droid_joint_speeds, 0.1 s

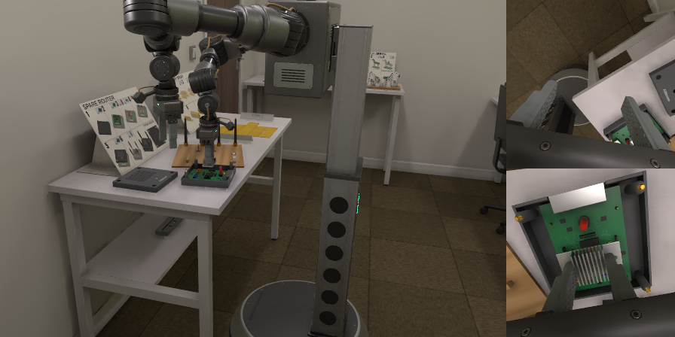R joints 77 -8 -112 96 -71 -15 5, 367 32 81, 0 0 -100, -15 99 0, 35. L joints 108 56 -120 136 -72 -4 31, 371 349 238, 1 0 -100, 70 -71 0, 80. Torso joints 855. Base. Camera -197 1456 596, 25 -91 -34, -96 -28 2

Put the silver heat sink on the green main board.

[-0.11, -0.01, -0.08, -0.13, 0.08, -0.07, -0.11, 1.00, 0.00, -0.01, 0.00, 0.00, 0.00, 0.00, 0.00, 0.27, 0.000, 0.000, 0.000, 0.00]
